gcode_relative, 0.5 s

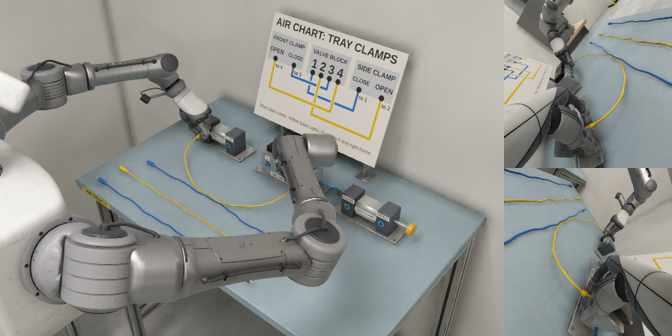R 774 -63 44, 34 -2 -94, 6 100 1, 0, tips 18 41 122, 19 63 123, 7 49 67, -11 47 59. L 775 311 44, 22 1 -97, -7 100 0, 0, tips 18 -41 122, 23 -62 123, 7 -49 67, -11 -47 60. Base. Camera -165 -793 1021, 57 55 -61, 67 -74 -3

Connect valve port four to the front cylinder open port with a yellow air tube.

T1 G91 G1 X-0.4 Y-0.1 Z0.3 A0.0 B0.0 C0.0 S0.8
T1 M100 (thumb) -1.1 -12.5 5.0
T1 M100 (index) -1.5 11.1 5.1
T1 M100 (middle) 0.0 1.2 -1.3
T1 M100 (ring) 0.0 0.0 -1.3
T2 G91 G1 X-0.4 Y-0.2 Z0.4
T2 M100 (thumb) -2.2 20.4 8.9
T2 M100 (index) -1.8 -18.2 9.0
M100 (base) -0.3 -0.1 0.0
